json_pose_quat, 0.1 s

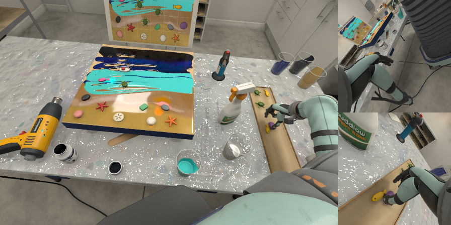R 252 -596 40, -14 4 -99, 95 -26 -14, 28, tips 13 11 105, 12 68 106, 5 36 62. L 270 517 101, -7 -3 -100, -41 91 0, 81, tips 13 16 100, 18 -95 101, 3 -95 102. Base. Head -25 50. Camera 116 -32 610, 49 -27 -83, -42 -91 5
{"right": {"position": [0.252, -0.596, 0.040], "rotation": [0.059, -0.793, -0.605, 0.041], "gripper": 0.028, "thumb": [0.013, 0.011, 0.105], "index": [0.012, 0.068, 0.106], "middle": [0.005, 0.036, 0.062]}, "left": {"position": [0.270, 0.517, 0.101], "rotation": [0.036, 0.210, -0.977, 0.008], "gripper": 0.081, "thumb": [0.013, 0.016, 0.100], "index": [0.018, -0.095, 0.101], "middle": [0.003, -0.095, 0.102]}, "base": [0.000, 0.000, 0.000], "head": [-0.435, 0.874]}

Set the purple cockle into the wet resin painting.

{"right": {"position": [0.252, -0.599, 0.040], "rotation": [0.038, -0.747, -0.663, 0.031], "gripper": 0.029}, "left": {"thumb": [0.013, 0.017, 0.100]}, "head": [-0.432, 0.873]}
